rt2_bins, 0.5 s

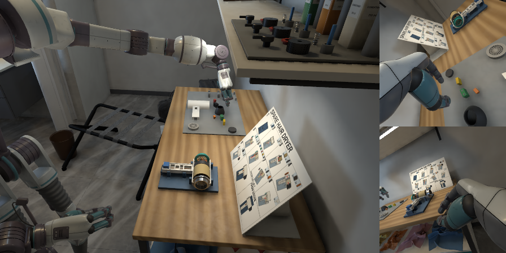R 383 3 67, 8 86 -50, 97 5 25, 6, tips 22 45 153, 30 71 155, 6 71 154. L 574 816 131, 19 11 -98, -52 86 0, 24, tips 21 -27 153, 23 -89 155, 9 -54 93. Base. Camera 817 -338 728, -31 77 -56, 92 38 2

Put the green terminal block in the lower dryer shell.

0 128 128 128 128 128 128 241 128 128 128 128 128 128 128 128 128 117 122 81 129 129 128 203 128 128 128 128 128 128 128 128 128 128 128 128
